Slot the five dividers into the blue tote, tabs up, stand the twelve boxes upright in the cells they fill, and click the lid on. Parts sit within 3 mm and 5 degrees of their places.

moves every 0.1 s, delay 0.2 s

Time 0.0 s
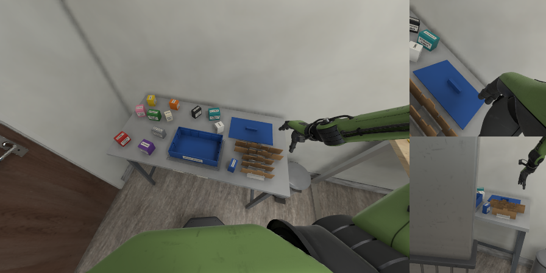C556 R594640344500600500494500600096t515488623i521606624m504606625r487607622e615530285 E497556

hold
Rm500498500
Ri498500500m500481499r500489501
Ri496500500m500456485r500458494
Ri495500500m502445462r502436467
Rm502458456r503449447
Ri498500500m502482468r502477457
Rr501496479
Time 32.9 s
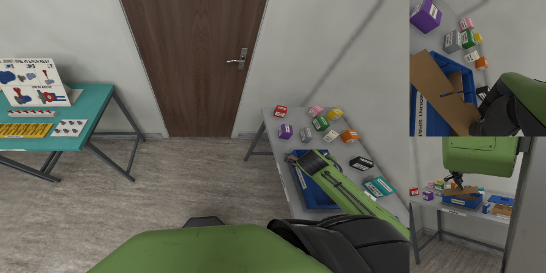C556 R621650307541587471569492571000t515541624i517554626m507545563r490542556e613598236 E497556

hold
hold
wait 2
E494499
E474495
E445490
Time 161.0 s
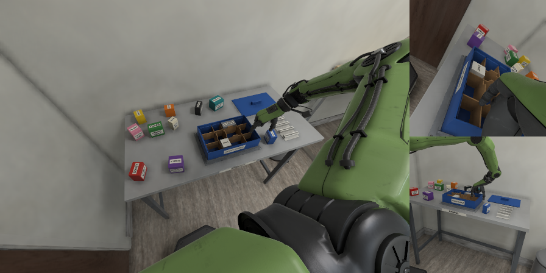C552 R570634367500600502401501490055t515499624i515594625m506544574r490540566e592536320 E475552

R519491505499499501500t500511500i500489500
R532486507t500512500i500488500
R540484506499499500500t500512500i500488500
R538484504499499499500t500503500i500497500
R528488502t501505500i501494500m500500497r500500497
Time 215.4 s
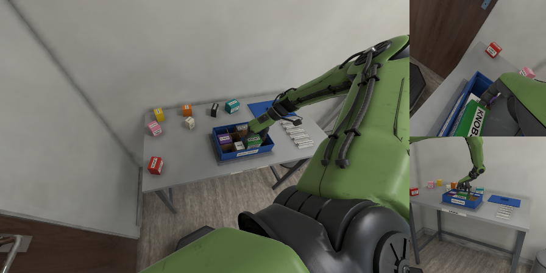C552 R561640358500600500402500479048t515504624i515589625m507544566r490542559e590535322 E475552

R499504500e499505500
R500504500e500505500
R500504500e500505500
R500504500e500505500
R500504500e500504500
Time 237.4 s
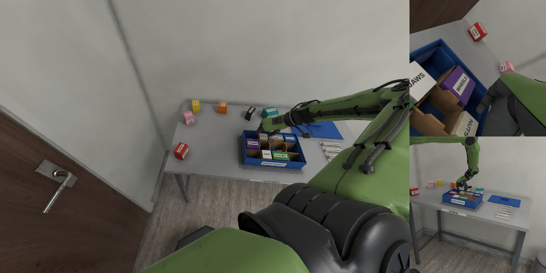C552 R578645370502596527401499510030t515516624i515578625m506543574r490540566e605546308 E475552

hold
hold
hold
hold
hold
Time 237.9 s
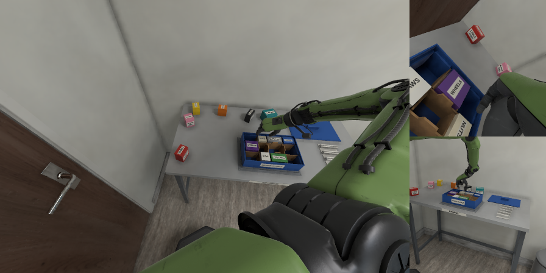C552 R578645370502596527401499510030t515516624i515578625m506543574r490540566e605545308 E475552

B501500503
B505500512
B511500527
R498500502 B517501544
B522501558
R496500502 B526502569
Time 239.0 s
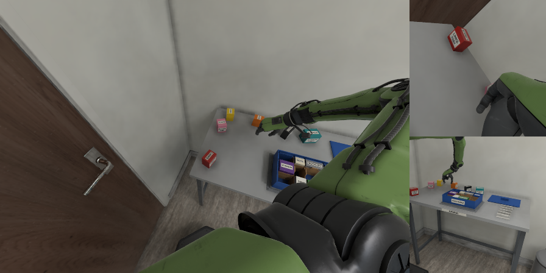C552 R578645370502596527401499510030t515516624i515578625m506543574r490540566e602545313 E475552

B524502560
B518501547
B512501531
R502499498 B506501515
R503499498
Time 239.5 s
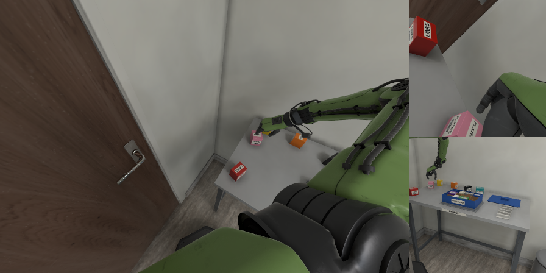C552 R578645369502596527400500510030t515516624i515578625m506543574r490540566e605545309 E475552

R502500498
R501500499
hold
hold
hold
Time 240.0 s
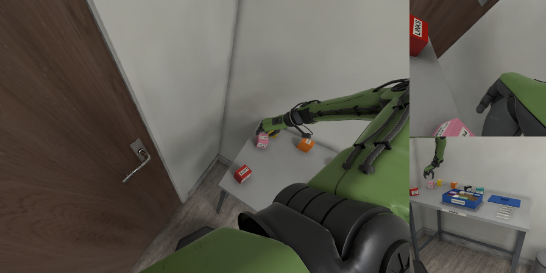C552 R578645370502596527401499510030t515516624i515578625m506543574r490540566e605545309 E475552

hold
R506497505499504500500t500493500i500507500 B500500500
R511495509498507499500t500491500i500509500
R510496508
hold
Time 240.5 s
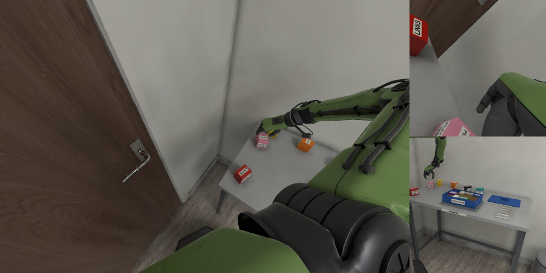C552 R579645370502596526401499512032t515515624i515579626m506543574r490540566e605545309 E475552

R501500500500501500500
R500500500
hold
hold
R499499501
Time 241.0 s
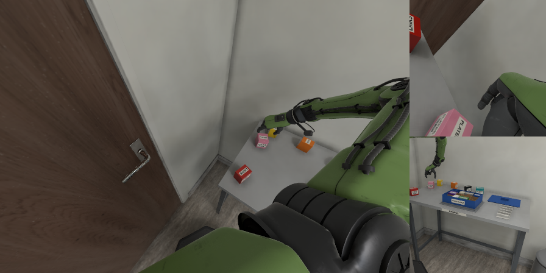C552 R582644372504597525401500517043t515507624i515587625m506543574r490540566e605545309 E475552

R498498502501499500500
hold
hold
hold
R500502500
R500509500e499509501
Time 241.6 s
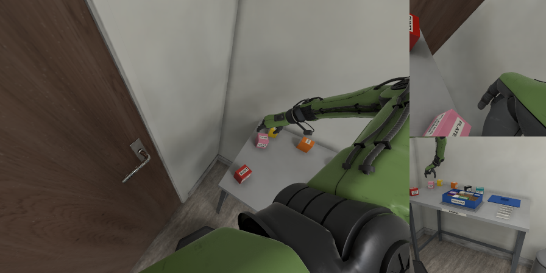C552 R581643373504597526401500516043t515507624i515587625m506543574r490540566e605544309 E475552

R500518500e499517501
R500524500e499522501
R500525501e499524501
R500522501e499522501
R499515501500500500500e499515501
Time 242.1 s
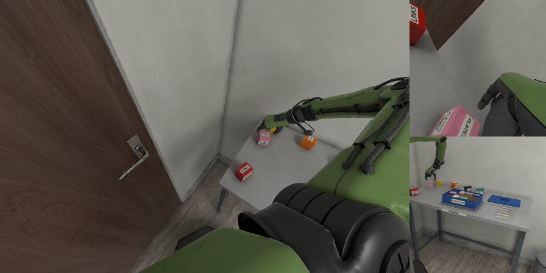C552 R581643372504597526401500516043t515507624i515587625m506543574r490540566e605543309 E475552

hold
hold
R500499499
hold
hold
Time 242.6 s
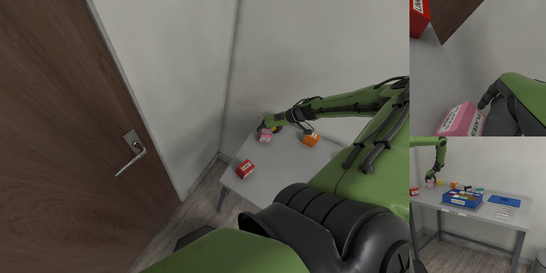C552 R581643373504597526401500516043t515507624i515587625m506543574r490540566e605544309 E475552

Rt500506500i500495500
hold
Rt500506500
Rt500504500i500495500
Rt500503500i500495500
Rt500503500i500495500
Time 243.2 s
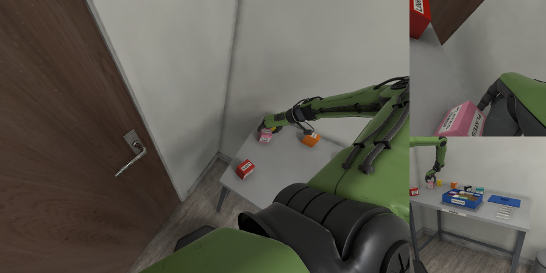C552 R581643373504597526401500516035t515513624i515582625m506543574r490540566e605544309 E475552

Rt500504500i500499500
Rt500502500i500497500
Rt501505500i501494500m500500497r500500497
Ri501493499
Rt501506499i501493499m500500497
Rt500506499m500500497r500500497
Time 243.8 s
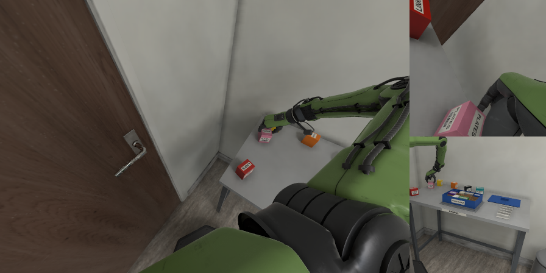C552 R581643373504597526401500516031t515515624i515578626m506544572r490540564e605544309 E475552

Rm500500497
Rm500500497r500500497
hold
R500499499m500501498r500501498
R500494499e500493500
R500485500e500485500
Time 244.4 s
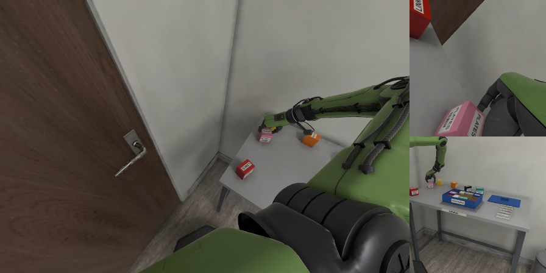C552 R581643373504597526401500516031t515515624i515577625m506544567r490541560e605544309 E475552

R499477500e499479501
R499471499e499475501
R499471499e499475501
R500472499e499476501
R500473498e499476501
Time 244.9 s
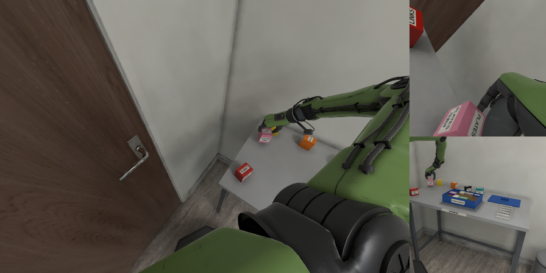C552 R581642373504597525401500516031t515515624i515577625m506545566r490541559e605545309 E475552

R500474498e500476500
R500476498e500477500
R499482498e500478500
R499490498e500487500
hold
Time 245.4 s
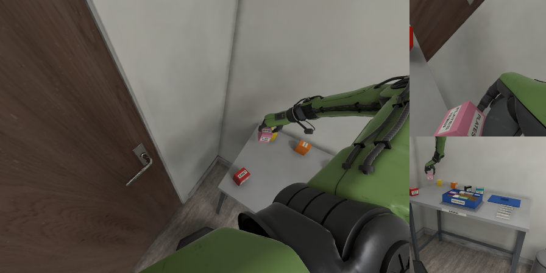C552 R581642373504597525401500516031t515515624i515577625m506545566r490541559e604545309 E475552

hold
hold
hold
hold
B496500494
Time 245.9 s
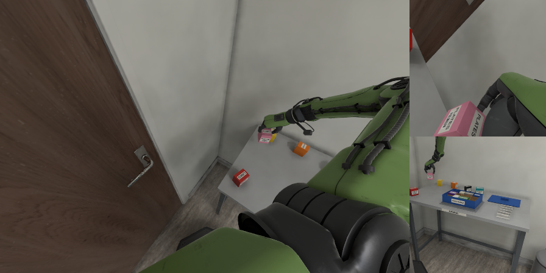C552 R581643373504597525401500516031t515515624i515577625m506545566r490541559e604544309 E475552

B488500482
B477501467
R504499496 B467501452
B459502440
B454503432
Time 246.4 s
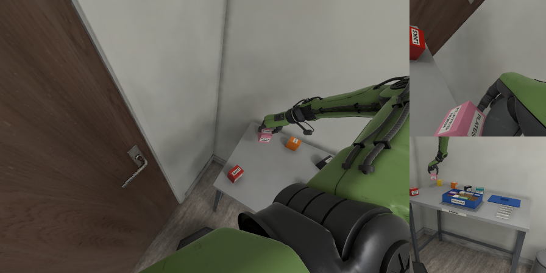C552 R582644372505597525401501516031t515515624i515577625m506545566r490541559e605544308 E475552

R500499499 B449503425
B448504424
B448504424
R499499499500501500500 B451503428
B456503438
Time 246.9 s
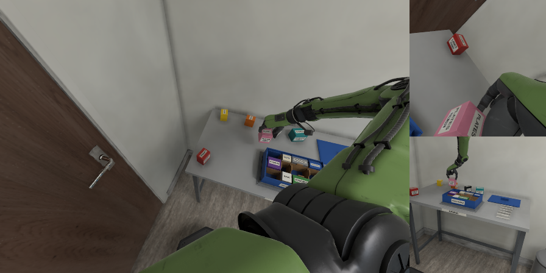C552 R582644372504597525401500516031t515515624i515577625m506545566r490541559e601545314 E475552

B463502446
B473501460
R497500502 B483501477
B493501489
R496500503500499499500
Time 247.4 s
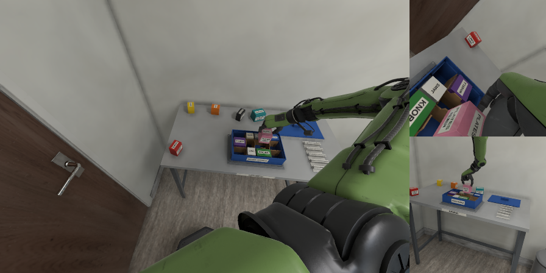C552 R581643373504597526401500517031t515515624i515577625m506545566r490541559e603545312 E475552

hold
R499500501
Rt501507500
hold
hold
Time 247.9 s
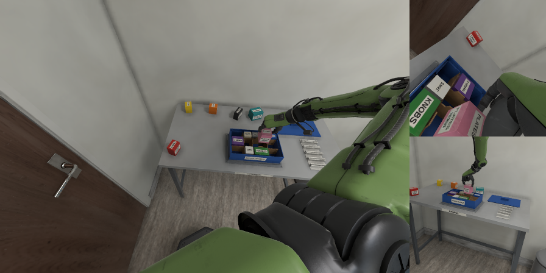C552 R581643373505596526401500516031t515515624i515577625m506545566r490541559e605544309 E475552

hold
hold
hold
R501499499 B500500500
R507500499500499500500
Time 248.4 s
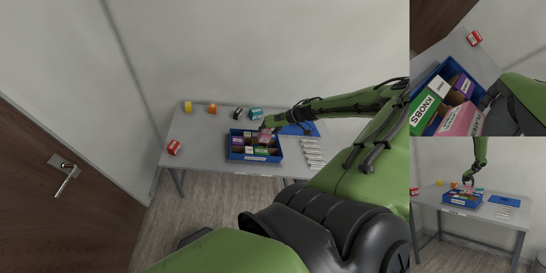C552 R581643373505596526401500516031t516515625i515577625m506545566r490541559e605544309 E475552

R515501498500498500500
R525502495500497499500
R531502493500496499500
R529501493
R521501495500498500500
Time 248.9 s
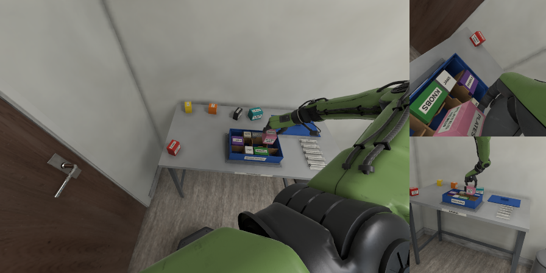C552 R589644371504596526401501513031t516515625i515577625m506545566r490541559e606546308 E475552

R511500498
hold
R500499500499500499500
hold
hold
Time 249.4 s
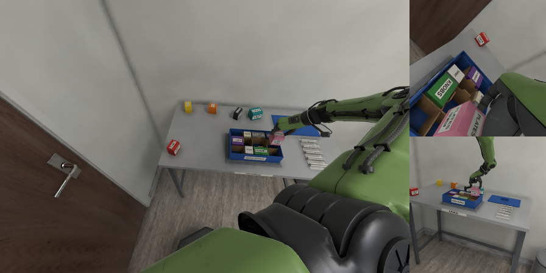C552 R596644370504596526401501510031t516515625i515577625m506545566r490541559e607548306 E475552

hold
hold
R498499501
R497499502501500500500
hold
hold
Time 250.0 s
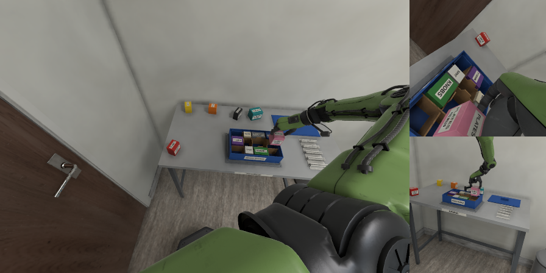C552 R596644370504597526401502510031t516515625i515577625m506545566r490541559e606548307 E475552

hold
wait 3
R500501500
hold
R500502500
hold
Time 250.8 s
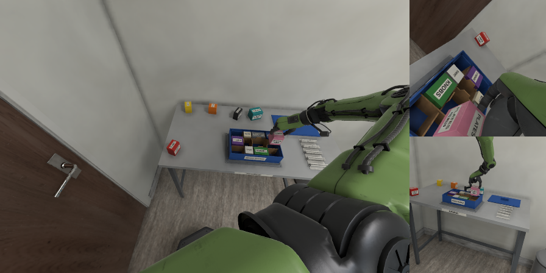C552 R596644370504596526401501510031t516515625i515577625m506545566r490541559e607548307 E475552

R499502500e499503501
R500503500e499504501
R500504500e499504501
R500503500e499503501
R499504500e499504501
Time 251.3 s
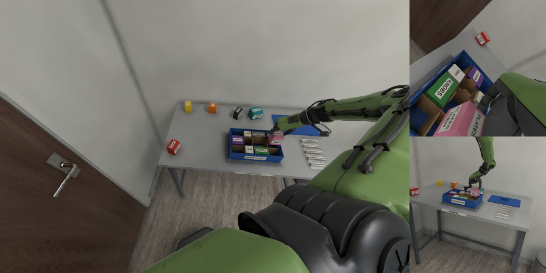C552 R596644370504596526401501510031t516515625i515577625m506545566r490541559e607548307 E475552

R500504500e499504501
R500504500e500504501
R500504500e500504501
R499505500e500504501
R500505500e500505501
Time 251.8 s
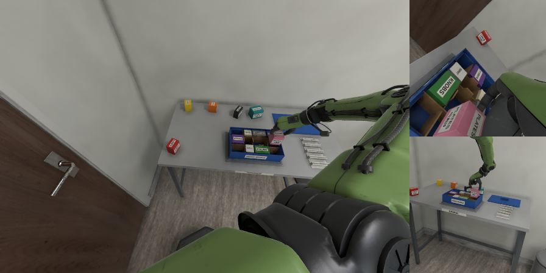C552 R596644370504596526401502510031t516515625i515577625m506545566r490541559e607547307 E475552

R500505500e500505501
R500505500e500505501
R499505500e500505501
R500505500e500505501
R500505500e500505501
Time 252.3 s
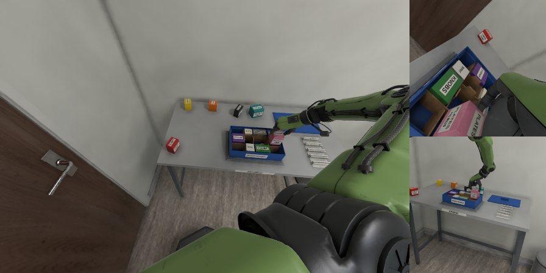C552 R596644370504596526401502510031t516515625i515577625m506545566r490541559e606547307 E475552

R500505500e500505501
R499505500e500505501
R499505500t499506499e500505501
R500505500e500505501
R500505500e500505500
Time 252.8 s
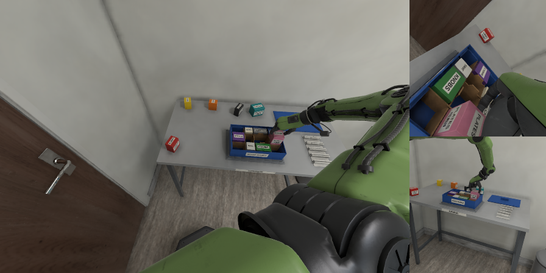C552 R596644370504596526401501510031t516515625i515577625m506545566r490541559e606548307 E475552

R500505500e500505500
R500505499e500505500
R500505499e500505500
R500505500e500504501
R499504500e499504501
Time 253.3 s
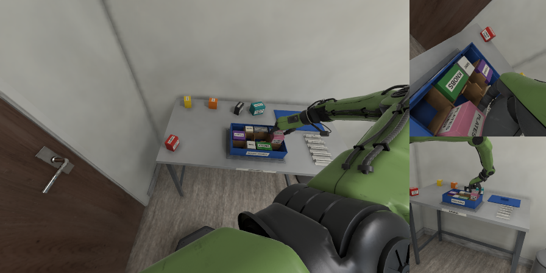C552 R596644370504596526401501510031t515515624i515577625m506545566r490541559e607548307 E475552

R500503500e499503501
R500503500e500503501
R500504500e500504501
R499503500
R499502500t501507500
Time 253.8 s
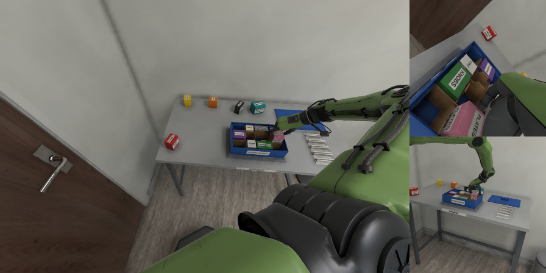C552 R596644370504596526401502510031t515515624i515577625m506545566r490541559e607547307 E475552

R500502500
R500503500
R500502500
R500501500
hold
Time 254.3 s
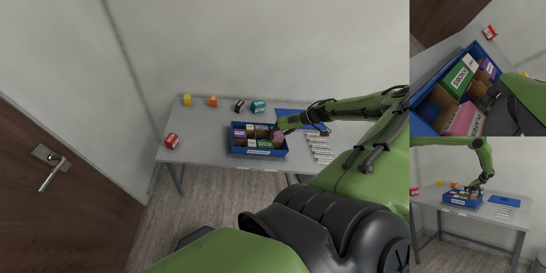C552 R596644370504596526401502510031t515515625i515577625m506545566r490541559e607547307 E475552

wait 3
R499500500t500504500i500496500
Rt500501500i500499500
Rt500499500i500501500
Rt500498500i500502500
Rt500496500i500503500
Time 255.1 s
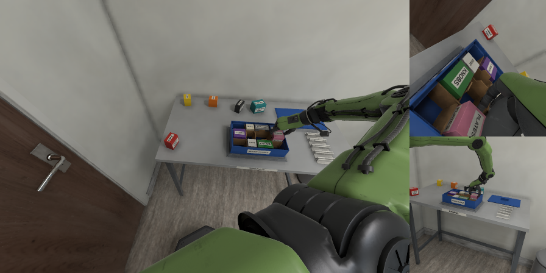C552 R596644370504596526401502510032t515515625i515578626m506545566r490541559e607547307 E475552

Rt500496500i500504500
Rm500499504r500499503
Rm500499505r500499505
Ri500501500m500500506r500499505
Rm500500504r500500504
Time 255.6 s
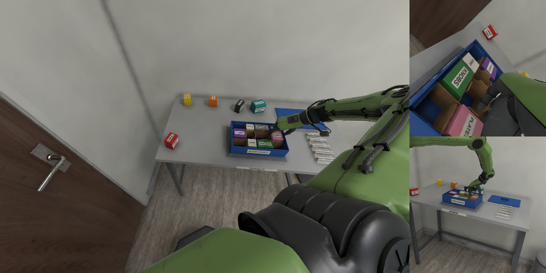C552 R596644370504596526401502510038t515510625i515582626m506544567r490541559e607547307 E475552

Rm500500503
hold
hold
R500499500
R500494500e500493501
R500487500e500486501
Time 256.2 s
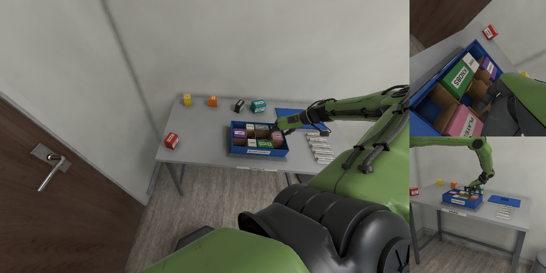C552 R596644370504596526401502510039t515509625i515583626m506544574r490540565e607547307 E475552

R500483499e500482500
R499487499e500486500
hold
hold
hold
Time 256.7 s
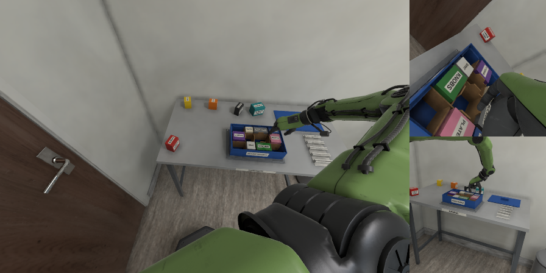C552 R596644371504596526401502510039t515509625i515583626m506544574r490540565e607547307 E475552

hold
R500499500
B501500502
B504500511
B510500525
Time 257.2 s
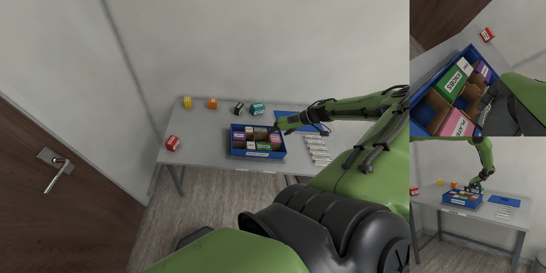C552 R596644371504596526401501510039t515509625i515583626m506544574r490540565e606547307 E475552

R498500501 B516501542
B522501555
R496500503500499499500 B526501565
B529502571
B530502577
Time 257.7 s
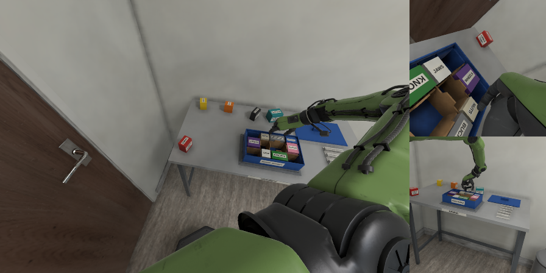C552 R595644371504596527400501510039t515509625i515583626m506544574r490540565e606547307 E475552

B531502578
B530502574
B527502568
B523501559
B519501547
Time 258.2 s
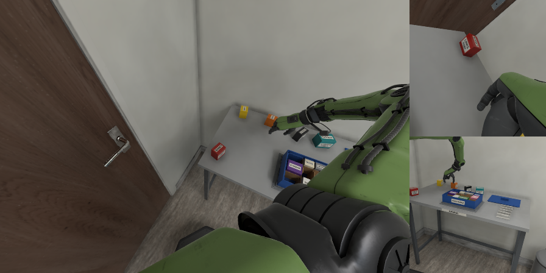C552 R595644370504596526400502509039t515509625i515583626m506544574r490540565e606547307 E475552

R501499497 B513501533
B507500518
R502500498500501500500
R503499497
R502499498
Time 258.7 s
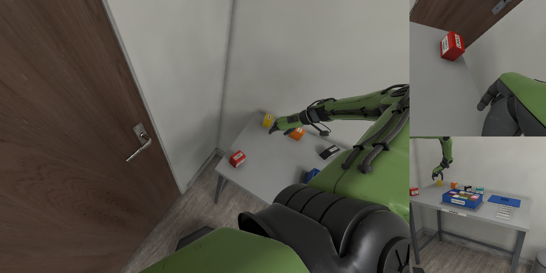C552 R595644370504596526400502509039t515509625i515583626m506544574r490540565e607547306 E475552

hold
hold
hold
hold
R498500499500499500500t500499500i500502500
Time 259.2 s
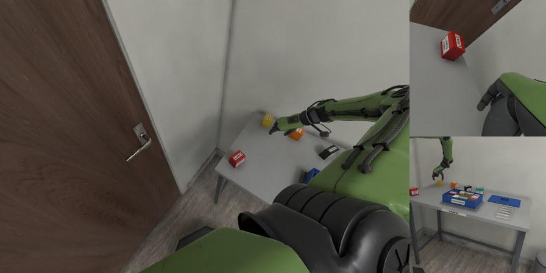C552 R596644370505596526401502510039t515509625i515583626m506544574r490540565e607547307 E475552

R488500497500496500500t500492500i500509500
R476500494499491501500i500509500
R462501489499485501500
R452501484499481502500
R448501481499480502500
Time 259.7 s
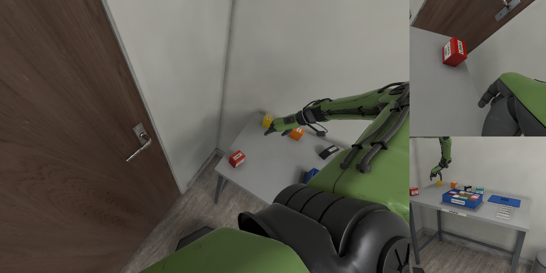C552 R587645368501597526400501498051t515502625i515592626m506544574r490540565e605546309 E475552

R448500479499480501500
R451501476500480501500
R453501472500479501500
R454502469500479501500
R456501468500480500500
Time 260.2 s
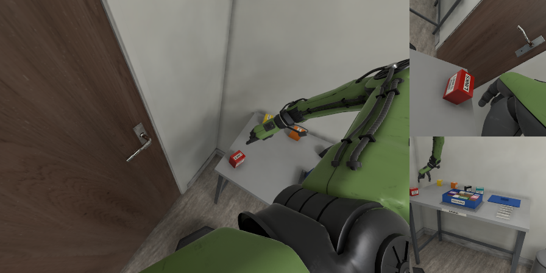C552 R561645357490597523407499463052t515502625i515592626m506544574r490540565e597540317 E475552

R464500472501484499500
R474499478501488499500
R486499487500493500500
hold
hold
